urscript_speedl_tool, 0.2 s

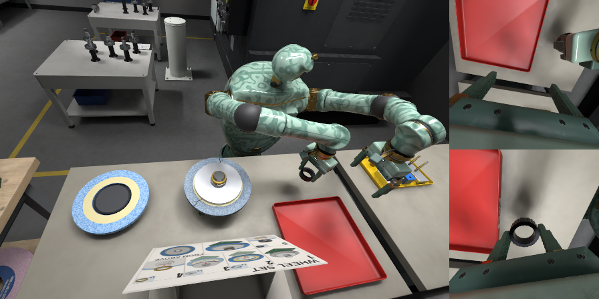R 399 619 470, -1 100 1, -53 -2 85, 57. L 517 501 373, -2 100 2, -15 -2 99, 110. Base. Camera 731, 7 74 67, 99 -10 0

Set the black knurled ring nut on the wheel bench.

speedl(in_tool([-0.056, -0.018, 0.207, 0.02, -0.02, 0.73]), a=5) # right
rq_move(146) # right
speedl(in_tool([-0.002, 0.000, 0.000, 0.00, 0.00, 0.00]), a=5) # left
rq_move(0) # left
set_base([0.000, 0.000, 0.00])
